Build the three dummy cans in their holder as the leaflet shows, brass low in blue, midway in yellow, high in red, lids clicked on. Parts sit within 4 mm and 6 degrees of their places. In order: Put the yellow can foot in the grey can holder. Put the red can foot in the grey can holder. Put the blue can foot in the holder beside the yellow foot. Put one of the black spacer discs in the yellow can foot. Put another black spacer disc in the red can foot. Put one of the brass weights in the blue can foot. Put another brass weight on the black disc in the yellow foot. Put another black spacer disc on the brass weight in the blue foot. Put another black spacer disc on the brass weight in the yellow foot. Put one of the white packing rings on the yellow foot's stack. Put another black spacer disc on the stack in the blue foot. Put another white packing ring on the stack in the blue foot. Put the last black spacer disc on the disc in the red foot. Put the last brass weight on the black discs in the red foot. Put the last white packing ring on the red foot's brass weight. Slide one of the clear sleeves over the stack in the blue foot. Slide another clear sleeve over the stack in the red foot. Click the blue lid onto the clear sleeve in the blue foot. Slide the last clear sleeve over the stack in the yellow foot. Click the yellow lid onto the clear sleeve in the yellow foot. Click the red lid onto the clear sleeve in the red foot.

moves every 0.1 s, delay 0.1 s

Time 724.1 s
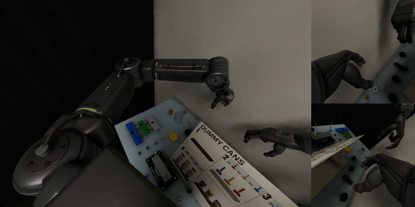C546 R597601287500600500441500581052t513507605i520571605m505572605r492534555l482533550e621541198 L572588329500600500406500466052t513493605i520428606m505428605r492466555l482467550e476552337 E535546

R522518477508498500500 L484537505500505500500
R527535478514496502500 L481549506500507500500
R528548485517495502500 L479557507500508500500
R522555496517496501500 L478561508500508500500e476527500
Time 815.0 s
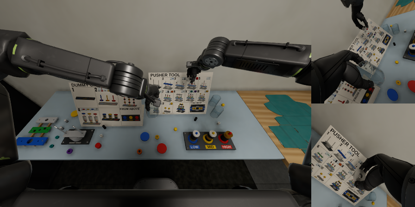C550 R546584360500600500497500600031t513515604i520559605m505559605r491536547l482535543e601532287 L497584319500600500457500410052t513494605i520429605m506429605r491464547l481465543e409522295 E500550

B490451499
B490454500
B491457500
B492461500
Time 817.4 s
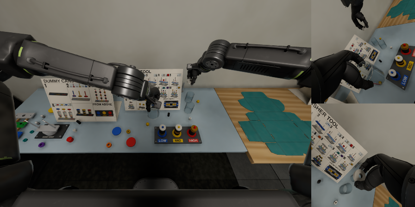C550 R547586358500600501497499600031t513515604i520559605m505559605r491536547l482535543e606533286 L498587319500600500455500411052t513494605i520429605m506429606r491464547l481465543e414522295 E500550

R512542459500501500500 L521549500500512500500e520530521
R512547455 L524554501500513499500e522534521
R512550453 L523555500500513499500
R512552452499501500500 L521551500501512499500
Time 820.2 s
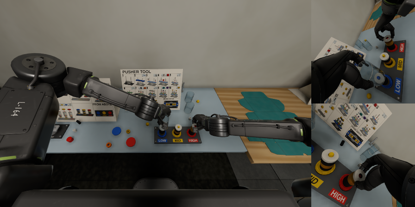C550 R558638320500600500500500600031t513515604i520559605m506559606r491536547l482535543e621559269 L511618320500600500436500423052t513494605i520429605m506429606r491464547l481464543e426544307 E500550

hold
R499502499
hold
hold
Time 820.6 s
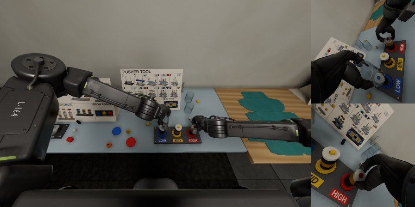C550 R558640320500600500499500600031t513515604i520559605m506559606r491536547l482535543e620560270 L511618320500600500436500423052t513494605i520429605m506429606r491464547l481464543e426544307 E500550

Rt501508499i499496499m500496499 L499505499501500501500
R499499499t500501500i500500501m500499500 L500512499502500502500
R499498499t500499500i500501500m500501500 L500526498e509516504
R499496499t500499500i500501500m500502500 L499538499501500502500
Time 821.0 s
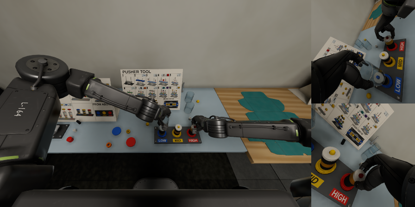C550 R558640320500600500499500600033t513514605i520560606m505559606r491536547l482535543e620560270 L511620320499600501436500423052t513494605i520429605m506429606r491464547l481465543e427545307 E500550

R499492499t500498500i500502500m500503500 L499547498
R499487499t500498500i500503500m500503500 L499548499
R499479502501499500500t500493500i500509500m500510500r500498502l500500501 L499539498
R499473509501498500500t500488500i500514500m500514500r500499502l501498503 L499527498e502522499
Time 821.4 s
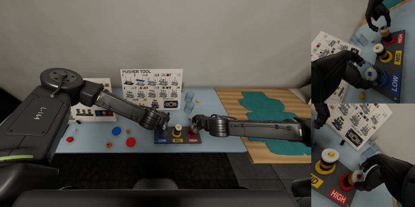C550 R558637320500600500500500600039t513512605i520563606m505563606r491536547l482535543e621559269 L511636320497600501436499423052t513494605i520429605m506429606r491464547l481465543e430555308 E500550

R501476525500496500500t500485500i500517500m500517500r500498505l501498504 L498516498e501512499
R502483541500495500500t500490499m500511499r500500504l500499502 L498509499e502505500
R504493555500494499500r500500502l500500501e487491524
R504500562500493500500t500499500r500500502l500500501e482493530 L499501500
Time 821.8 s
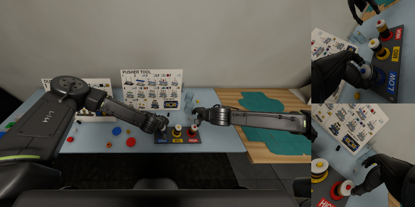C550 R559630330500600500495500600071t513497604i520581606m506581606r491534552l482533547e621556270 L511642320497600502436499423052t513494605i520429605m506429606r491464547l481465543e431561308 E500550

R504505565501493500500e477495534
R504508565501493500500r500500502l500500501e474498535
R504512560501493500500t500501500r500500502l500500501e471500536
R503514554501494500500l500500501
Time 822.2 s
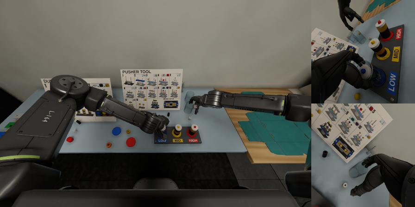C550 R561632352500600499486501599072t513496605i520581606m506581605r492534554l482533548e614554281 L511642320497600502436500423052t513494605i520429605m506429606r491464547l481465543e431561308 E500550

R502514540l501500501
R501513525l501500501
R501509511 Li500507500m499509498
Rl500500501
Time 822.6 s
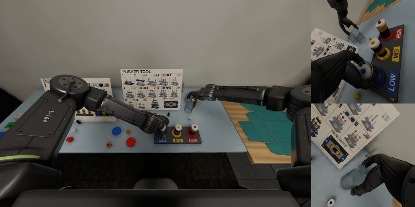C550 R562637365500600499482501598071t513497604i520581606m506581605r492534555l482533549e605554290 L511642319497600502436500423052t513494605i520429605m506429606r491464547l481465543e431561308 E500550

hold
hold
hold
R500508498t500505500i500497499m500495500 Lt501492500i500504500m500504500
R500516498 L499499499t499500500i500501500m500501500
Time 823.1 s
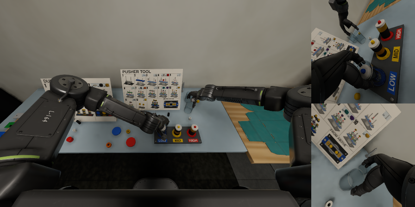C550 R562638366500600500482500598071t513497604i520581606m506581605r492534555l482533550e605555290 L511642320497600502436500423051t513494605i520429605m505430605r491464547l481464543e431561308 E500550

R500519498t500505500i500496500m500495500 Lt500501500i500499500m500499500
R500517498t499505500i500494500m500495500 L499497499t500501500i500498500m500498500
R500512498t499505500i500494500m500495500 L499492499t500501500i500497500m500498500
R499508498t500505500i500495500m500495500 L499486499t500502500i500497500m500497500
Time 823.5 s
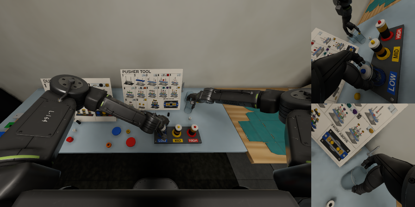C550 R562643366500600500482500598059t513503604i520576605m505575605r492534555l482533550e604559291 L511641319497600501436499423055t513496605i520428605m505428605r491464547l481465543e431560308 E500550

Rt500505500i500494500m500495500 L498478499t500508500i500492500m500491500r500500502l501502502
Rt500502500i500498500m500499500 L494473499t500506500r500501503l500501502
Rt501508500i499496500m500497500r500500499l500500499 L480476499i500495500r500502506l500501503e479479496
Rt501514499i499494500m500494499r500500497l500500498 L464483501500500499500e464481489
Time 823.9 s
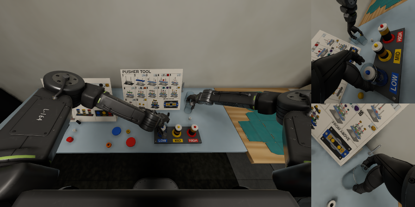C550 R562645366500600500482500598054t512506604i520572605m505572605r492534555l482533550e603560291 L510635320497600502436500423069t513502605i520420605m505420606r491465549l482466544e429556308 E500550

Rt501516499i499492500m500493499l501500498 L448493502r500500503l501502503e450486482
Rt501517499i499491500m500492499l501501498 L438502502499500499500r500500502l501501503e443493475
Rr500500498l501501498 L434508502l501501502
R499499499m500492499r500500498l500500498 L433512502r500500502l500500502e440506463
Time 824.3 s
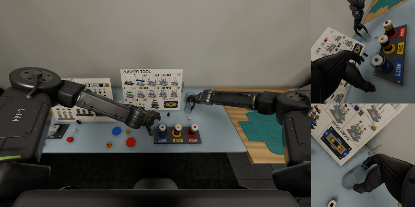C550 R562646366500600500482500598052t512507604i520571605m505571605r492534553l482533548e603560291 L495632320498600502436500423071t513503605i520418605m505419605r491466554l482467548e414552303 E500550

R499494499r500500498l500500498 L433514502e440514455
R500486498500499500500 L433516502499500500500e446518451
R500470496500498500500r500500498l500500498 L433517502e452516449
R499456491501496500500e511472491 L433519502e461513451
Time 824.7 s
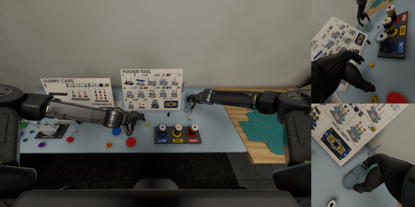C550 R562644365500600500482500598051t512507605i520571605m505571605r492534550l482534545e604559291 L473636321499600501436500423071t513503605i520418605m505419605r491466556l482467550e394555288 E500550

R497449478500495500500 L435522502500500499500e469511455
R497449464500494500500r500501498l500501499 L437524502e476507461
R495458449500494500500 L443529502e483509469
R494468439499494500500 L451531501
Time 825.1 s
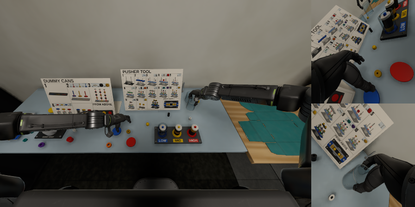C550 R562628360500600501477499597051t512507605i520571605m505571605r492534548l482534544e610550285 L450644323500600500436500423071t513503605i520418605m505419605r491466556l482467550e382559272 E500550

R494476433499494500500e530501456 L466529501
R494480432499493500500e528508453 L480522500
R494484434499494500500e524509455 L492514500
R495488439499494500500e518509459
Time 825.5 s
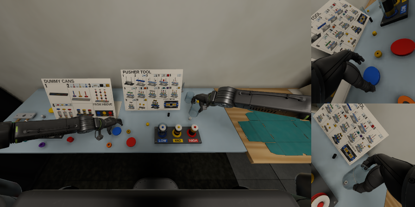C550 R560619339500600501470499596051t512507605i520571605m505571605r492535547l482535543e621549270 L437654324500600500436500423071t513503605i520418605m505419605r491466556l482467550e379562267 E500550

R495496453e512506471
R496503468
R498505484
hold
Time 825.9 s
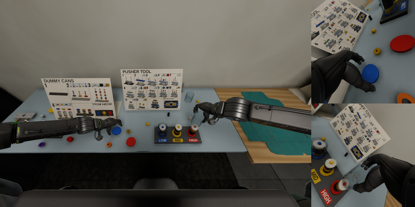C550 R558616322500600501466499594051t512507605i520571605m505571605r492535547l482535543e626551259 L436655324500600500436500423071t513503605i520418605m505419605r491466556l482467550e379563268 E500550

hold
R500500498
hold
hold
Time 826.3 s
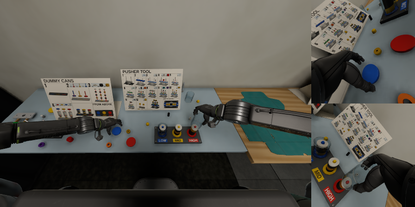C550 R558617320500600500465500594051t512507605i520571605m505571605r492535547l482535543e626551258 L436655324500600500436500423071t513503605i520418605m505419605r491466556l482467550e379563267 E500550

hold
hold
R501500499
L501499499
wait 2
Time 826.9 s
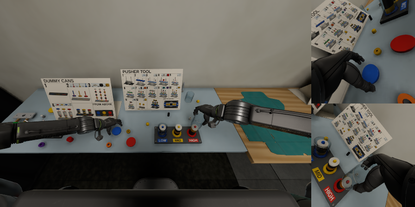C550 R558617320500600500465500594051t512507605i520571605m505571605r492535547l482535543e626551258 L436655324500600500436500423071t513503605i520418605m505419605r491466556l482467550e379563267 E500550

hold
R501503498500500502500 L501506499t500498500i500502500m500502500
R502509498499500503500 L501512499t500496500i500505500m500505500
R502519498 L501514499
R501529499 L501512499t500496500i500505500m500505500
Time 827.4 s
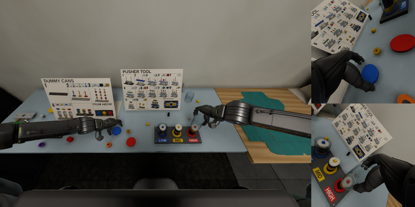C550 R558619320499600500465500594051t512507605i520571605m505571605r492535547l482535543e627552257 L436657324500600500436500423067t513500605i520421605m505421605r491466556l482467550e380564268 E500550

R500542499 L501509499t500496500i500505500m500505500
R500551499 L500506499t500496500i500505500m500505500
R500546498 Lt500496500i500505500m500505500
R500534498 Li500505500m500505500
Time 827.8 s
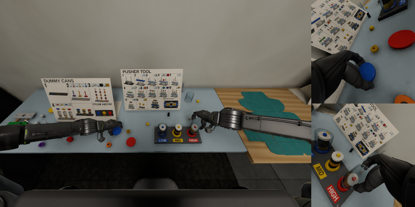C550 R559632320498600499465500594051t512507605i520571605m505571605r492535547l482535543e625556261 L437660324500600500436500423056t513496605i520427605m505427605r491466556l482467550e381567269 E500550

R500520498 Lt500499500i500501500m500501500
R499511498 Lt500492500i499503500m500503499r500500499l501500499
R500505499 Lt500485500i499505500m500505499r500500497l501500498
Lt501484499i499507500m500506499
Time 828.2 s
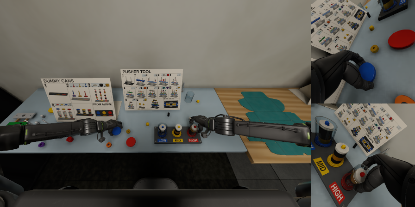C550 R559641320498600499465500594051t512507605i520571605m505571605r492535547l482535543e624559264 L437661324500600500436500423054t513496605i520429605m505429605r491466555l482467549e381567268 E500550

Lt501484499i499508500m500508499l501500498
L500500500r500500498l501500498
Lr500500498
Lr500500498l500500498
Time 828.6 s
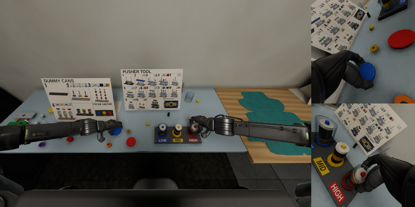C550 R559641320498600499465500594051t512507605i520571605m505571605r492535547l482535543e624560264 L437661324500600500436500423052t513494605i520429606m505429605r491466552l483467546e381567269 E500550

Rt500508500i500496500m500496500r500501500 L500497499
R500500499t499500500i500500501m500499500r500500499 L500492499r500500498l500500498
R500499499t500499500i500501500m500501500r500499500 L503482499
R500498499t500499500i500502500m500502500r500499500 L507469499
R500495499t500499500i500502500m500503500 L517460498t500485499r500499498l500499499
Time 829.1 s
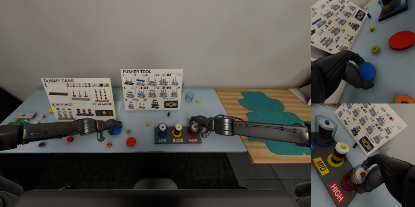C550 R559641320498600499465500594054t512505605i520572606m505572605r492535547l482535543e624560264 L437658324500600500436500423052t513494605i520429606m505429605r492466550l482467544e380565268 E500550

R500489498t500498500i500503500m500503500 L530456497
R501481500t500492500i500508500m500508500r500500502l500500501 L543458496e504489511
R501473503500501500500r500500504l500499504 L552463496e511494522
R502471514500502500500r500499504 L557469496
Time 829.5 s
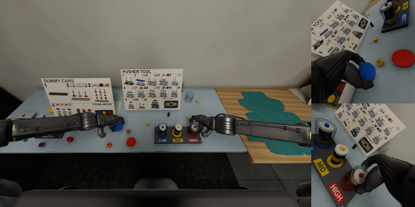C550 R559638320498600499465500594063t512502605i520577606m505577605r492534548l482535543e624558263 L445644323500600500436500423052t513494605i520429606m505429605r492465548l482466543e379560268 E500550

R504476531500505500500t501499500 L560474496
R507484548500507499500r500500502l500500501 L562478496
R507491560500509499500r500500502l500500501 L563481496
R508496567500509499500l500500501 L564483496e540504544
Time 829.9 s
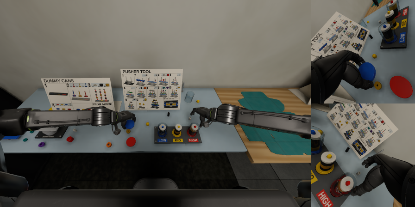C550 R560630329498600499470500595072t513497605i520581606m505581605r492534552l482534547e623555266 L465635322499600500436500423052t513494605i520429606m505429605r492465548l482466543e386561279 E500550

R508500569501510499500r500500503l501499503 L564485495
R509503569501510499500 L564487495
R509505569502510499500e465501544 L564490495
R509506569502510499500 L562496495
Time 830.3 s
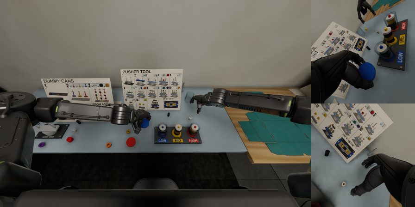C550 R563630352499600498481502598072t513497605i520581606m505581605r492534555l482533550e615554279 L487630321499600500436500423052t513494605i520429606m505429605r492465548l482466543e401563293 E500550

R508507569502510499500 L557503495e555511527
R508509567502510499500 L545509496
R507511564502509499500 L529513497
R506512553502507499500 L514512498
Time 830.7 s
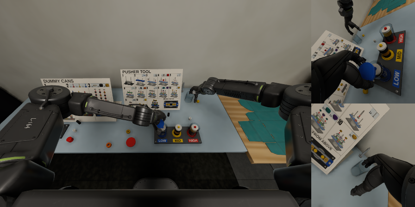C550 R566633376499600499492501600072t513497605i520581606m505581605r492534556l482533550e601556293 L507630320499600500436499423052t513494605i520429606m505429605r492465548l482466543e419567303 E500550

R503512537502505499500
R502510521
L499500498
hold
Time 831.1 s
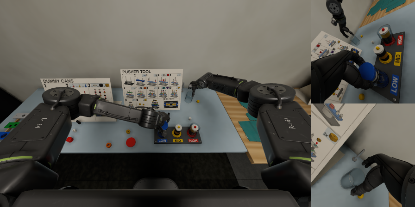C551 R568637391499600499499501600072t513497605i520581606m505581605r492534556l482533550e588563301 L511633319500600500436500423052t513494605i520429606m505429605r492465548l482466543e423569304 E500550

R500501499
hold
hold
hold
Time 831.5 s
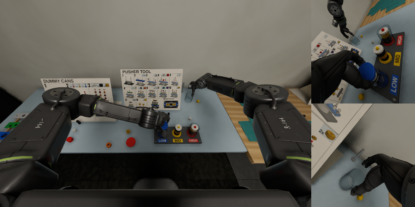C550 R568638392500600500499500600072t513497605i520581606m505581605r492534556l482533550e586565302 L511633319500600500436500423052t513494605i520429606m505429605r492465548l482466543e423569304 E500550

hold
R499498498 L499499499
L498499499
R499498498
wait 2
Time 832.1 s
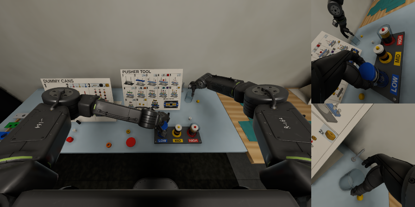C550 R568638392500600500499500600072t513497605i520581606m505581605r492534556l482533550e586565302 L511633319500600500436500423052t513494605i520429606m505429605r492465548l482466543e422569304 E500550

R499507497t500502500i500499499m500497500 L500501498
R500514497t500504500i500497499m500495500 L501502498
R500518497t500504500i500496500m500495500 L500505498
R500516497t500504500i500494500m500495500 L500507499
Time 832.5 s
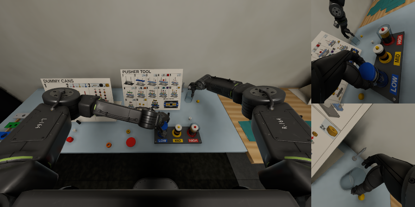C550 R568641392500600500499500600066t513500605i520579605m505578605r492534556l482533550e586566302 L511634319500600500436500423052t513494605i520429606m505429605r492465548l482466543e423570304 E500550

R500512497t500504500i500494500m500495500 L499506499
R499507498t500504500i500495500m500495500 L500505499
R499503498t500504500i500495500m500495500 L499504499
Rt500504500i500495500m500495500 L499504499
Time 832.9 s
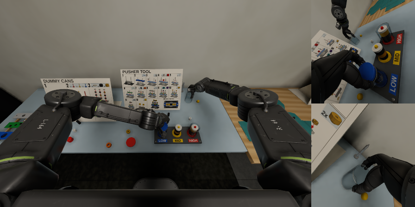C550 R568645392500600500499500600055t513504605i520572605m505572605r492534556l482533550e584569302 L511636319500600500436500423052t513494605i520429606m505429605r492465548l482466543e423571304 E500550

Rt499500500i500499500m500499500 L499504499t499485499i500508499r500499499l500499500
Rt500506500i499498500m500498500r500500499l500500499 L499505499
Rt500513500i499495500m500495499r500500497l500500498
Rt501517499i499493500m500493499
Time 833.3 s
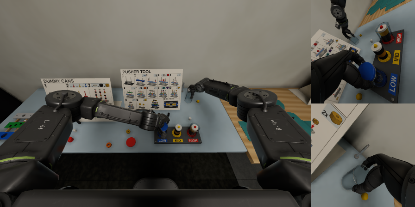C550 R568645392500600500499500600053t513505605i520571605m505571605r492534555l482533550e584570302 L511637319500600500436500423051t513494605i521430605m505429605r492465547l482466543e423572304 E500550

Rt501515499r500500497l501500498 L499499499
Rt501515499i500492500m500492499l501501498 L499496499
Rr500500498 L499495499
Rr500500498l500500498
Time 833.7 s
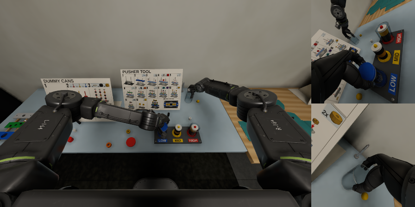C550 R568645392500600500499500600052t513506605i520570606m505570605r492534552l483533547e584570302 L511637319500600500436500423052t512494605i521430605m505429605r492464547l482465543e423572304 E500550

Rt501516499r500500498l500500498 L500497499
hold
Rr500500498l500500498
Lt502485499r500499499
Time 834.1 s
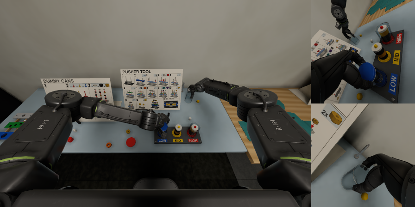C550 R568645392500600500499500600052t513506605i521570606m505570605r492534550l482533545e584570302 L511636319500600500436500423052t511494605i521430605m505429605r492464547l482465543e423572304 E500550

hold
Ri499492499r499501499l500501499
hold
R499498498 L499500499t501490500i499505500m500505500
R499493498 L499501499t500498500i500501500m500501500
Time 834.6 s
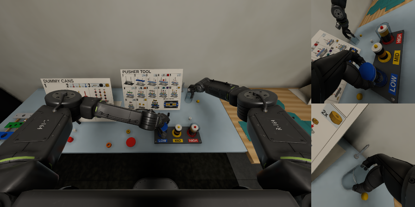C550 R568645392500600500499500600052t513506605i520570605m505570605r492534548l482534543e584570302 L511636319500600500436500423052t513494605i521430605m505429605r492464547l482465543e423572304 E500550

R498485496500499500500r500501499l500501500e504488501 L499502499t500501500i500499500m500499500
R496471492500496500500 Lt500501500i500499500m500498500
R493461484500492500500 Lt499502500i500498500m500498500
R487456471500488500500 L499499499t499502500i500498500m500497500
